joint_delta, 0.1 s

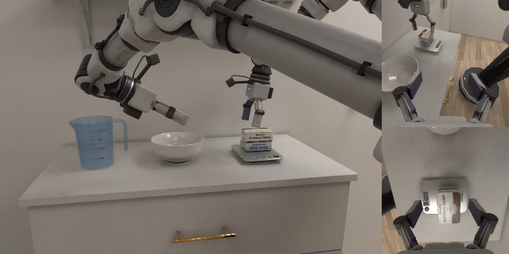R joints 146 23 100 -15 -38 -47, 571 -357 111, 13 13 -98, 70 -71 0, 96. L joints 119 -11 55 59 -94 56, 610 -33 184, -43 -75 -50, -87 49 0, 96. Torso joints 604. Camera 148 538 334, 58 -78 -23, -80 -59 -1

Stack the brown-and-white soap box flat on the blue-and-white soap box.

R554472526522470512500 L499500499500500500500
